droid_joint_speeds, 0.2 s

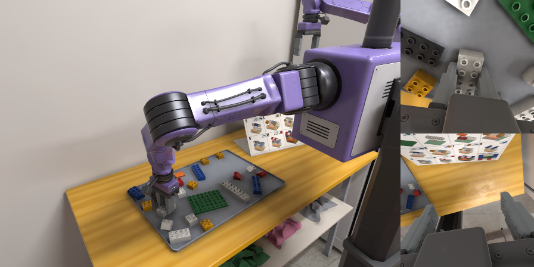R joints 126 54 76 93 64 132 172, 495 -278 474, 0 0 -100, 0 -100 0, 94. L joints 69 88 69 102 -86 -58 -33, 348 483 23, 0 0 -100, -92 -38 0, 31. Torso joints 843. Base. Camera -330 700 640, 80 -42 -43, -47 -88 -2

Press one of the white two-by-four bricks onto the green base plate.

[0.01, 0.01, 0.00, 0.02, 0.00, 0.00, 0.00, 0.00, 0.10, 0.16, 0.07, 0.19, 0.04, -0.21, 0.07, 1.00, 0.000, 0.000, 0.000, 0.00]
